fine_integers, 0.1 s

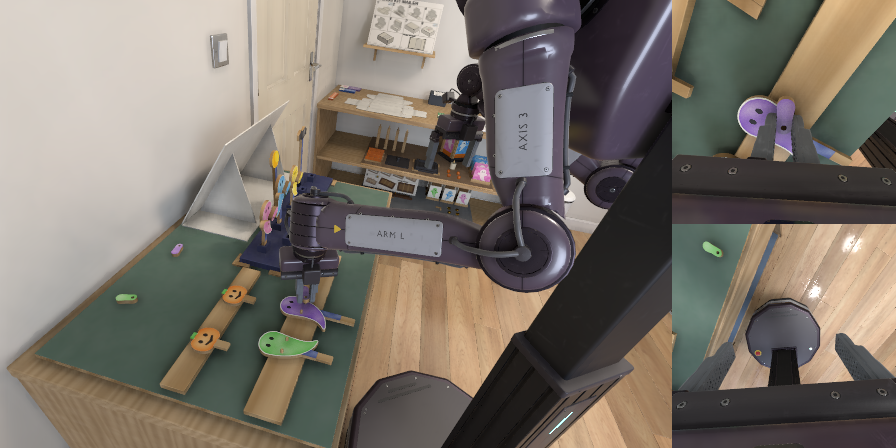R 374 -36 1039, 0 0 -100, 0 -100 0, 110. L 179 393 844, 0 0 -100, -12 -99 0, 15. Base. Camera -296 553 1383, 75 -33 -57, -33 -94 11
37427,-3624,103930,31398,1,-29,11000,17888,39281,84368,31342,-1944,11,1547,0,0,0

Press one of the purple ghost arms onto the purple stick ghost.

37447,-3614,103920,31407,0,-17,11000,17847,39309,84192,31342,-1950,3,0,6,13,-3
